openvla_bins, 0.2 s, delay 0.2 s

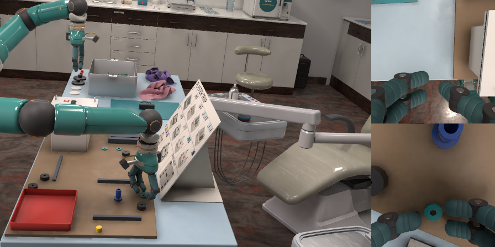R -124 212 1347, -10 92 37, -59 -35 73, 22, tips 0 -20 130, 12 19 131, -12 19 131. L -430 -226 1795, -10 93 37, 4 37 -93, 11, tips 0 15 146, 12 -13 146, -12 -13 147. Base. Camera 720, 10 -92 -37

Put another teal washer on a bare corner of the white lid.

128 128 128 128 128 128 19 128 129 128 128 126 128 128 126 128 128 128 128 128 128 128 22 128 128 128 128 128 128 128 128 128 128 128 128
